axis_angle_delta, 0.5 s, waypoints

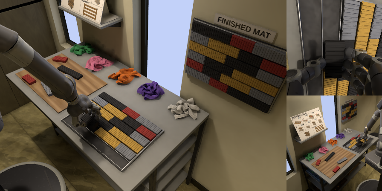R 514 -149 71, 29 8 -95, 92 25 30, 39, tips 0 -31 175, 30 31 178, 0 31 178, -30 31 178. Base. Camera 292 -976 955, 42 62 -66, 83 -55 1

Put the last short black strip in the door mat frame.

position: 0.1 -0.3 -2.4; rotation: -0.50 0.61 -0.61 0.1; gripper: 2.4; thumb: 0.0 2.1 -0.7; index: 0.0 -1.4 -0.4; middle: 0.0 -1.4 -0.3; ring: 0.0 -1.3 -0.3
base: 0.0 0.0 0.0
